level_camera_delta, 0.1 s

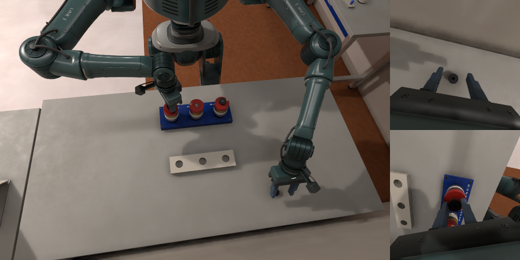R -69 663 384, 1 100 0, -51 1 86, 29. L 327 727 80, 5 87 -49, -99 -1 -12, 56. Base. Camera 787, 3 92 39, 100 -3 0

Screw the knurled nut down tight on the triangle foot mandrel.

R500500500500500500515 B500500500
